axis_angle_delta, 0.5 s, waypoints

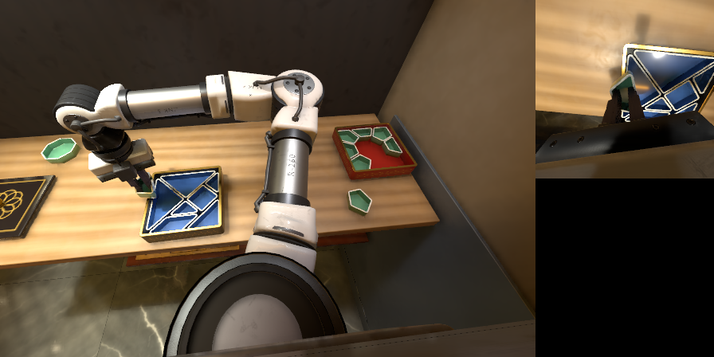R 586 270 90, 0 1 -100, 34 -94 -1, 13. Base. Head -6 54. Camera 243 -8 547, 58 -6 -81, -10 -99 0

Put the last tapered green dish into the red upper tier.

position: 0.8 -12.1 -0.2; rotation: -0.01 0.02 -1.00 20.1; gripper: 1.6
base: 0.0 0.0 0.0
